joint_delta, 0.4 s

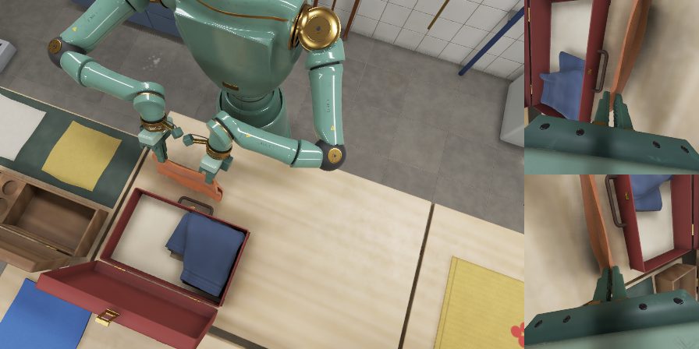R joints 81 35 -84 123 79 -102 27, 477 -84 108, 46 13 -88, 89 1 46, 5. L joints 68 31 -69 121 80 -115 24, 482 79 106, 45 -12 -89, -89 0 -45, 9. Torso joints 285. Base. Camera 683 327 1060, -27 -11 -96, -38 93 0

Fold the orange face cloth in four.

R472507470558443473563501 L469514469562451482552498 B500500500
